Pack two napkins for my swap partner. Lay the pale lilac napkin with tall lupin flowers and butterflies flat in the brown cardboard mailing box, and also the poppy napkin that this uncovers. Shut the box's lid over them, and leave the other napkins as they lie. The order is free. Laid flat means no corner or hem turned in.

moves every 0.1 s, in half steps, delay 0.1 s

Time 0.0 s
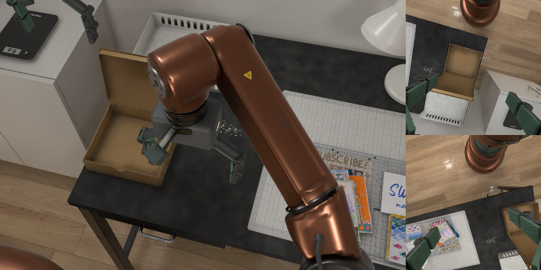C557 R484681349500600500404500528138e533656290 L414672428500600500404500528138e350645379

hold
R507506502500504500500 L488502495
R521518508500510500493 L472506490e457488496
R542536517500522500500 L446512480e421474486
R562552526500532500490 L421518473e393458471
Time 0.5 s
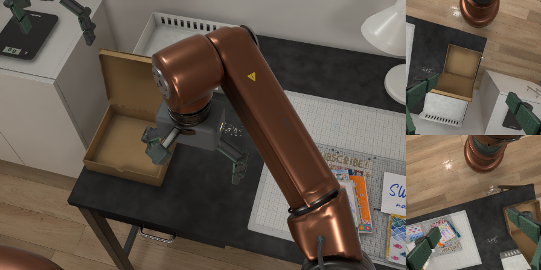C557 R488684351500600500406500533131e534657289 L410673426500600500404500528138e344644378

R576562530500540500500 L400524465e371464467
R583570534500544500494 L388528460e362482470
R585572535502544499500 L382530460e364502476
R588574537502544499493 L382530460e369512474
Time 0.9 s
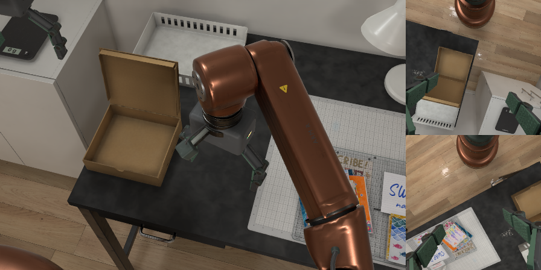C557 R501696357499600499417500555121e538662285 L392678420500600501404500528138e321640373

R590574536501546498500 L382530460
R590574536499546498493 L384528459
R588574537501546498500 L386528461
R589574538502546499493 L394528465
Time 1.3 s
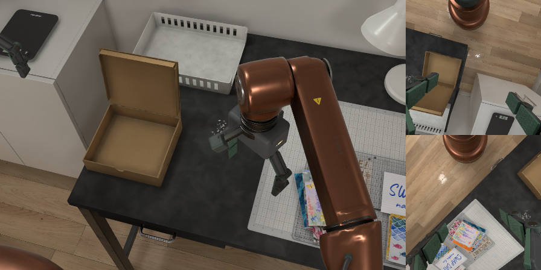C557 R517709363499600499435500576111e540667283 L372683413500600501404500528138e299644367

R590574538502546499500 L412522470
R590574536502546499494 L435514478
R590576536501544498500 L461508487
R588576537501544498494
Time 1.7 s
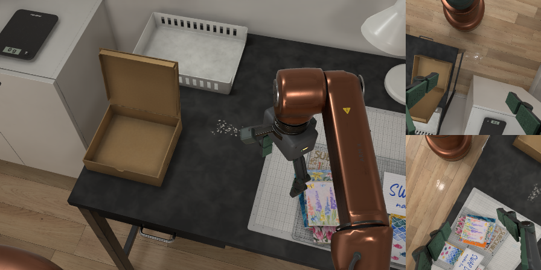C557 R533722370499600500458500591101e541671285 L359686409500600501404500528138e287648362

R588576537501546498500e503520524
R589574538502546499493e500518529
R586576537502546499500
R582578536502546499500
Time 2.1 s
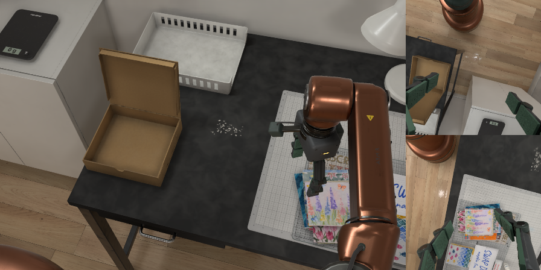C557 R548735376499600499485501599091e542675290 L358687408500600500404500528138e287648362

R577586534501538498500
R574594532501526498500
R569600530
R560602528
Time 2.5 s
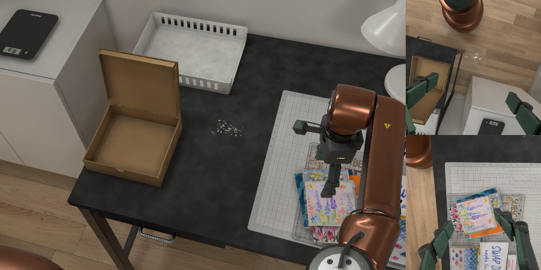C557 R561751382499600499503501600091e542682298 L358687408500600500404500528138e287648362

R546590522
R532568516
R517540509
R508518506
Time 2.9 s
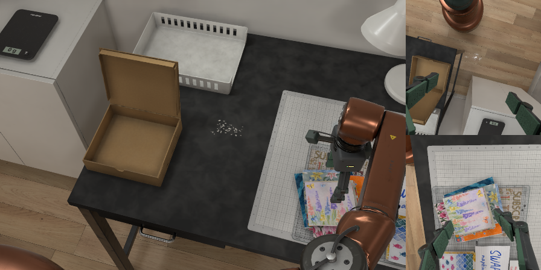C557 R568765385499600499503501600091e541689303 L358687408500600500404500528138e287648362

hold
hold
hold
R499518498500500500482
R501538498500500500460
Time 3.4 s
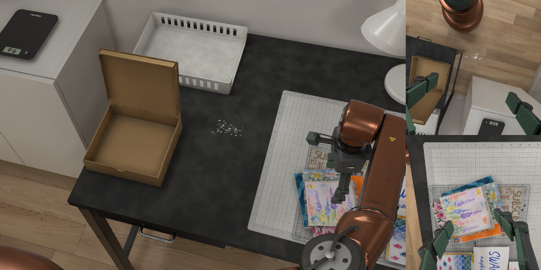C557 R569766385500600500503500600091e541689303 L358687408500600500404500528138e287648362

R501558496
R503564497500500500460
R501556498502500499464
R499546498
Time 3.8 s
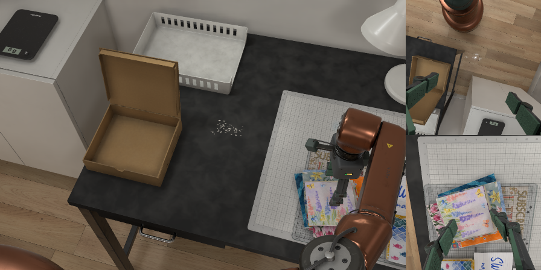C557 R569776384500600500503500600062e542694304 L358687408500600500404500528138e287648362

R499532498e501506504
R500524500
R500514500
R501506502500500500494
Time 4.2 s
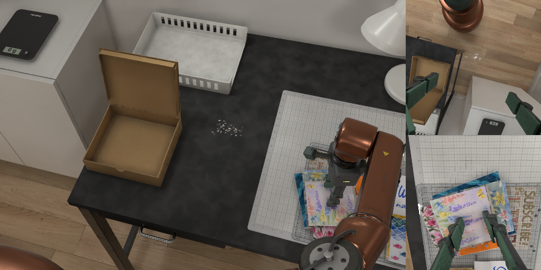C557 R569781384500600500503500600044e542695304 L358686408500600500404500528138e287648362

R499502504
R500500508500500500490
R500500513500500500490
R500500515500500500490
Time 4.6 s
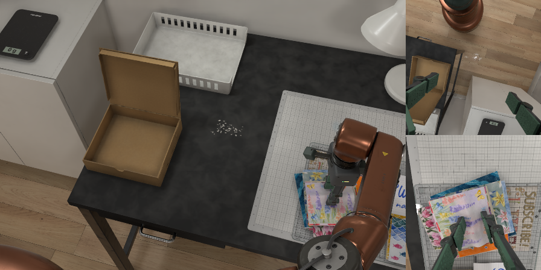C557 R569781385500600500503500600031e541695306 L358687408500600500404500528138e287648362

R500500515500500500490
R500500515500500500490
R500500513500500500491
R500500513500500500493
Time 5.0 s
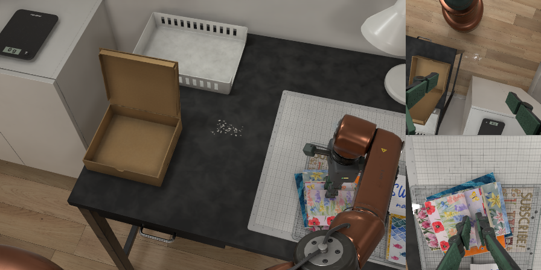C557 R569781388500600500503500600013e540697308 L358687408500600500404500528138e287648362

R498500509500500500495
R500500506
R501500504
R501496502
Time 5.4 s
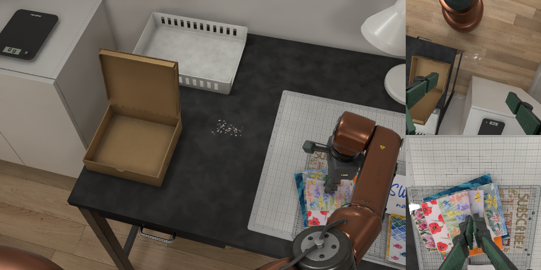C557 R569782390500600500503500600003e539697310 L358687408500600500404500528138e287648362

R501484502
R498464501
R498434501
R494408500
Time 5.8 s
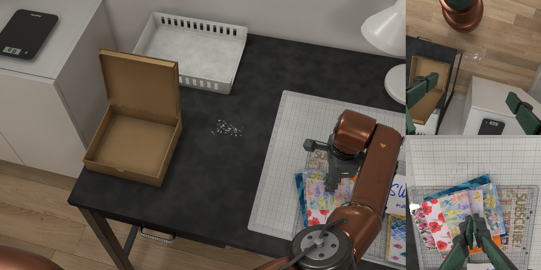C557 R569778390500600500503500600003e539695310 L358687408500600500404500528138e287648362

R485392498
R473390500
R468408499
R471432500
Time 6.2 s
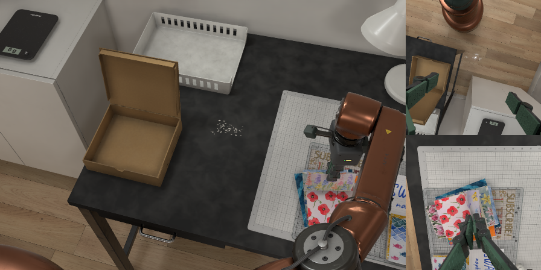C557 R566760390500600501503499600003e539686307 L358687408500600500404500528138e287648362

R481462499
hold
hold
hold
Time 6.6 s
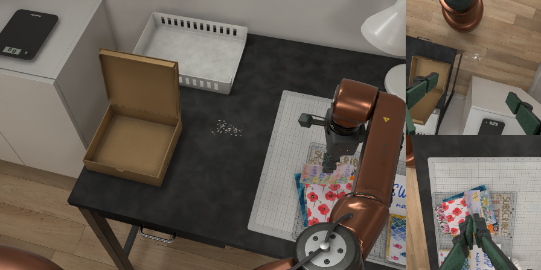C557 R563754390500600500503500600003e539684306 L358687408500600500404500528138e287648362

hold
hold
hold
hold
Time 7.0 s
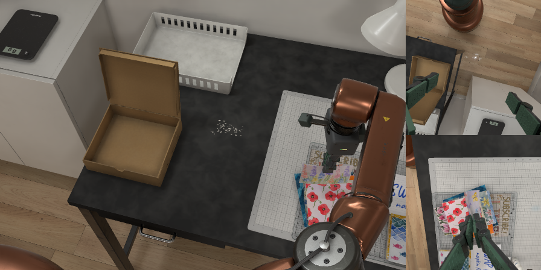C557 R563754390500600500503500600003e539684307 L358687408500600500404500528138e287648362

hold
hold
R483498505500506500500
R464498511500514500500
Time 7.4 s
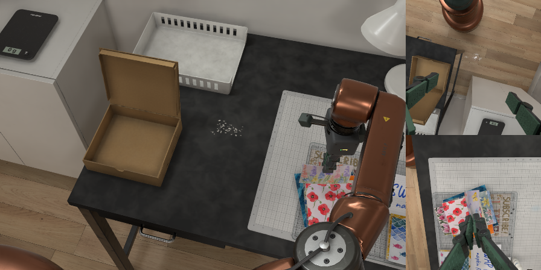C557 R563754390500600500504500600003e539684307 L358687408500600500404500528138e287648362

R435498519500526500500
R416500525500536500500
R398500530500542500500e487480514
R393500532500544500500e485480521 Le501496496
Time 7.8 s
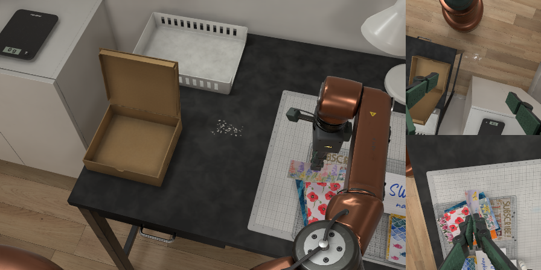C557 R552754393500600500519500598003e538683308 L358687408500600500404500528138e287648362

R389500533500546500500
R389498533500546500500
R389498533500546500500
R389500533501546502500
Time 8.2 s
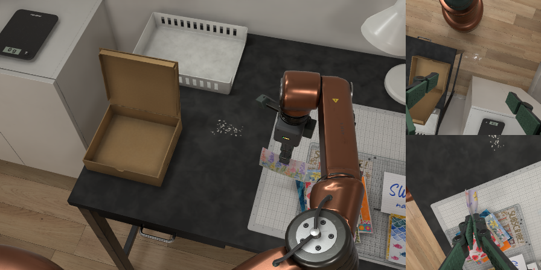C557 R533754399501600500545500589003e535680313 L358686408500600500404500528138e287648361

R389500533501546502500
R391500534501548502500
R391500532500546500500
R391500532500546500500e464488548
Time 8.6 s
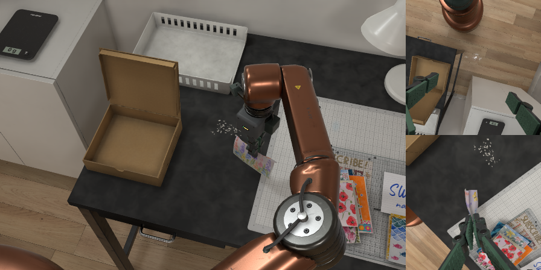C557 R514754405500600500568500573003e530679321 L358687408500600500404500528138e287648361

R389500533501546502500e457488552
R389498533501546502500
R391502532501546502500
R391500532500546500500
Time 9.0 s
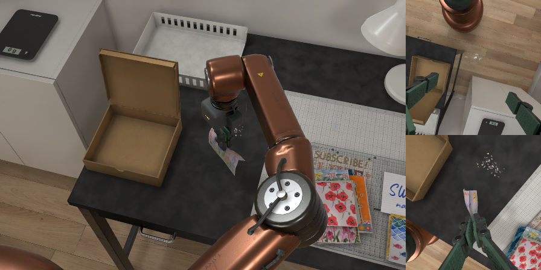C557 R495754411500600500586500551003e522677330 L358687408500600500404500528138e287647361

R391500532500546500500
R389498533500546500500
R391500532502546501500
R391500532502548501500
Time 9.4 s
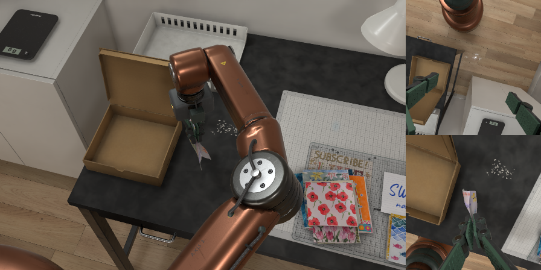C557 R475754416500600500597500526003e512677340 L358687408500600500404500528138e287647361

R391502532501546502500e428494553
R389500533500546500500
R389502533500546500500
R391506532502546499500
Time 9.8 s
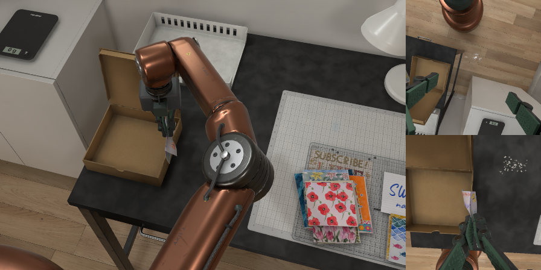C557 R456754422500600500600500498003e498676349 L358686408500600500404500528138e287647361

R396512531502540499500
R398518530502532501500
R400530529
R402540529
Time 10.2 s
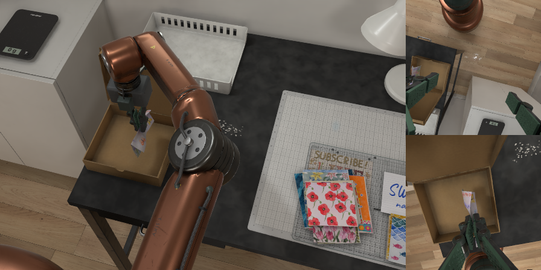C557 R438757427500600500597500475003e484679357 L358687408500600500404500528138e287647361

R404550526500502500500
R413552524
R450556513
R496556501
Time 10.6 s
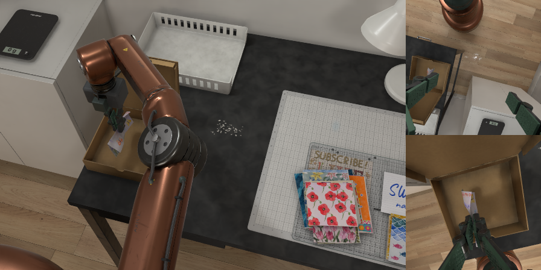C557 R422765432500600499596500473003e470687362 L358687408500600500404500528138e287647361

R538552489
R560544484
R565540481
R561536482
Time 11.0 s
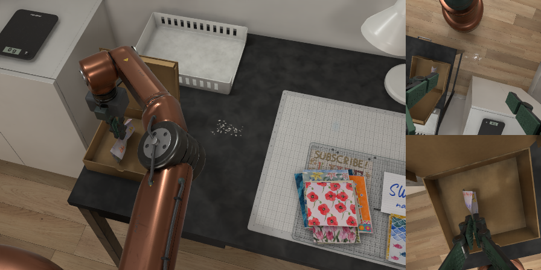C557 R427774431500600500596500473003e477689361 L358687408500600500404500528138e287647361

R553532482
R544530487
R531530491
R519534494
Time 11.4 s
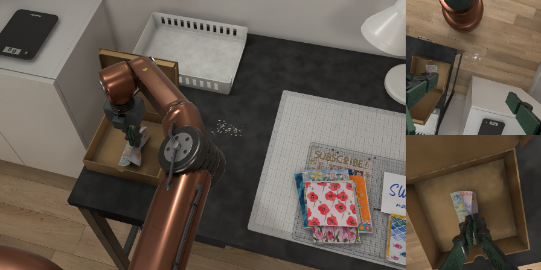C557 R436780428500600500596500473003e485691359 L358687408500600500404500528138e287647361

R511536495
R510534497
R506530498
R504526499
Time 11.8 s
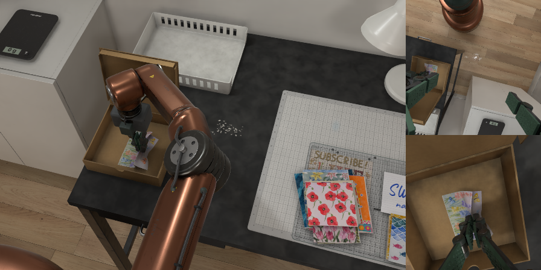C557 R438786427500600500596500473003e486695359 L358687408500600500404500528138e287647361

R505516496
R510508497500500500509
R515502495
R517502495500500500521
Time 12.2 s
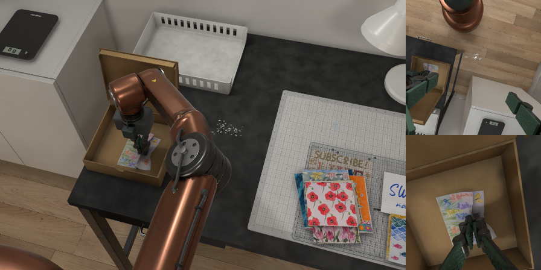C557 R439789427500600500596500473005e486696359 L358687408500600500404500528138e287647361

R519502492 L500500500
R519504492500500500523e512490497
R515506494e510494497
R513506496500500500517
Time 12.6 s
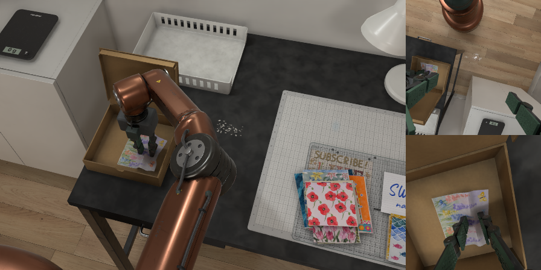C557 R442788426500600500596500473036e489694358 L358687408500600500404500528138e287647361

R512506497
hold
hold
hold
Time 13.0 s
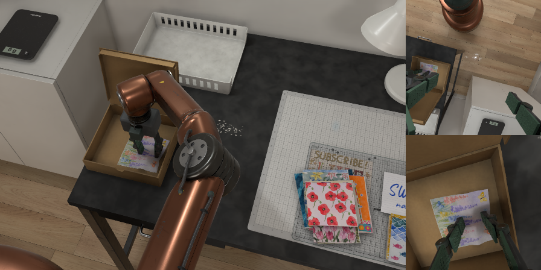C557 R444788426499600501596501473048e490694357 L358686408500600500404500528138e287647361

hold
R503484497499500498500
R501460498
R502422499
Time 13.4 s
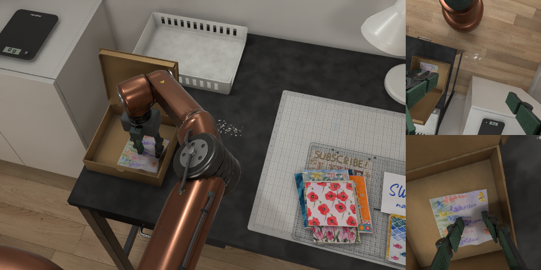C557 R444786426500600500596500473050e490692357 L358687409500600500404500528138e287648361

R502394499
R519384492500494500500
R537396485498488501500
R562428477498474501500
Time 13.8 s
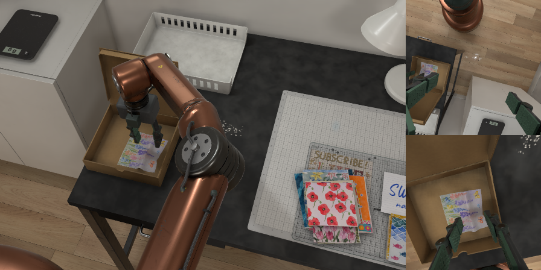C557 R447768425500600501597500476050e494682354 L358687408500600500404500528138e287647361

R579456472498464501503
R595482468499456498500
R601492466500454500500
R604498465500454500500
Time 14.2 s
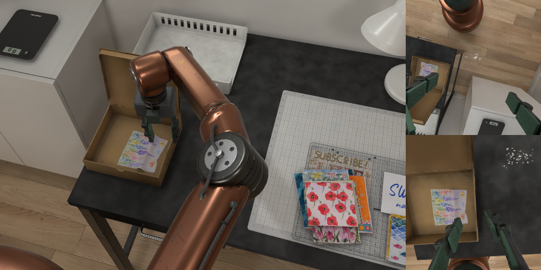C557 R462762420500600501600500499053e505679346 L358687408500600500404500528138e287647361

R606498464498454501500e566496447
R608498464498454499500
R606498463499454498500
R606498463500454500500
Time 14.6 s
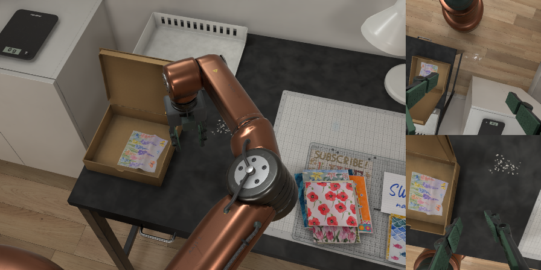C557 R480762414500600500596500527053e517679337 L358687408500600500404500528138e287648361

R606498463500454500503
R606498464498454501500
R606498464499454498500
R606498464499454498500
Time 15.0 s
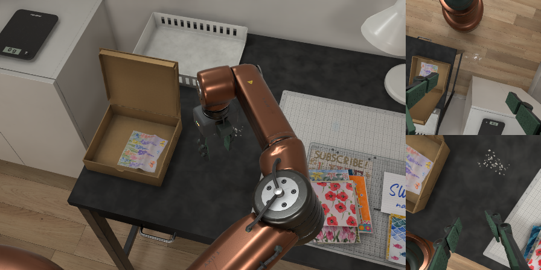C557 R499762408500600500585500553056e527681326 L358687408500600500404500528138e287648361

R606496463500454500500
R606498463500454500500e536502446
R606498464500454500500e531502449
R606498464499452498500e526502455
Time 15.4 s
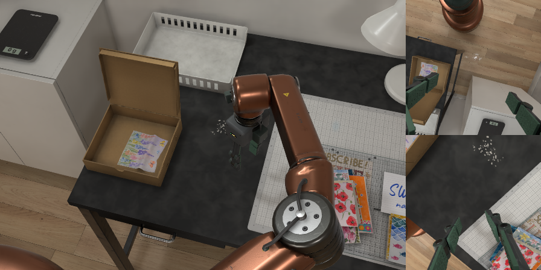C557 R517762402499600501567500574056e533681317 L358686408500600500404500528138e287647361

R606498463499452498503e524504455
R606498463499454498500
R606498463500454500500
R606498464500454500500
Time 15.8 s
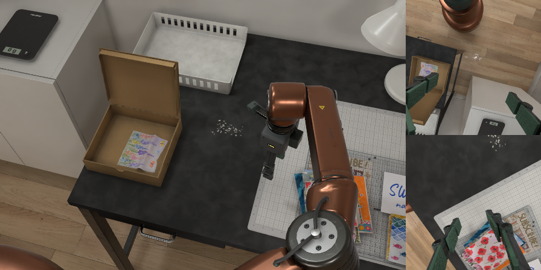C557 R536761395500600500543500590059e538682309 L358687408500600500404500528138e287647361

R606498464500454500500
R604500465499454498500
R602502464499454498500
R596514465499460498500
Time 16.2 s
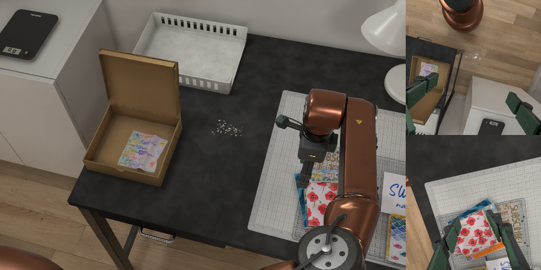C557 R554761389499600500517500599059e540685304 L358687408500600500404500528138e287647361

R591524469499470498500
R572530477
R551528483
R526520490
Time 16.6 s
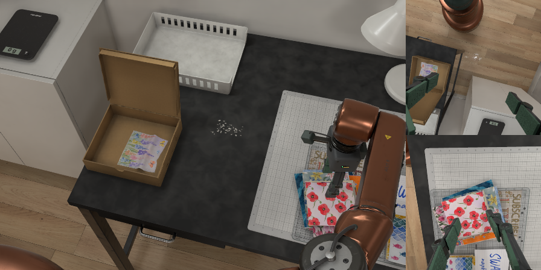C557 R568766385500600500504500600059e541689303 L358687408500600500404500528138e287647361

hold
hold
R500500500500498500500
hold
